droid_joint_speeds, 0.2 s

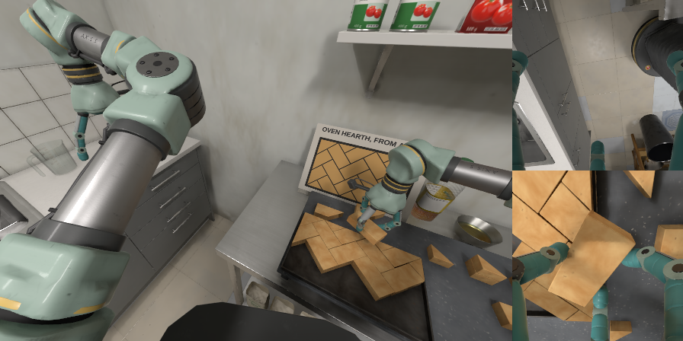R joints 95 50 -102 98 -113 96 -110, 503 -285 142, -4 6 -100, 61 -79 -7, 55, tips 0 -41 147, 27 19 145, -26 19 145. L joints 112 -10 84 80 -64 -129 63, 485 434 379, 0 0 -100, 0 -100 0, 142, tips 0 82 147, 71 -41 147, -71 -41 147. Torso joints 480. Base. Camera 113 11 627, 77 11 -63, 14 -99 0

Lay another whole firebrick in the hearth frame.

[-0.11, 0.11, 0.17, 0.35, -0.15, 0.00, 0.92, 0.71, 0.000, 0.000, 0.000, 0.000, 0.000, 0.000, 0.000, 0.000, 0.000, 0.00, 0.00, 0.00, 0.00, 0.00, 0.00, 0.00, 0.00, 0.000, 0.000, 0.000, 0.000, 0.000, 0.000, 0.000, 0.000, 0.000, 0.001, 0.000, 0.000, 0.00]
